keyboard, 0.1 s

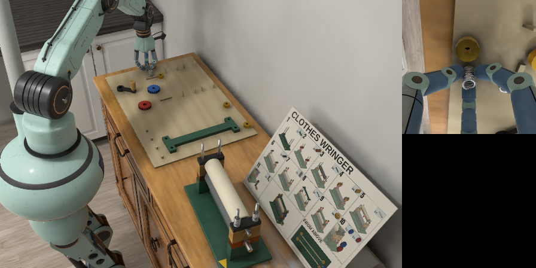R -227 1031 1582, 0 100 0, 6 0 -100, 16, tips 0 -16 147, 14 8 147, -14 8 147. Base. Camera 1061, 0 67 74, 100 -1 0

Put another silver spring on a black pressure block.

> x16 thumb 0 4 -1 index -6 -3 -4 middle 6 -3 -2
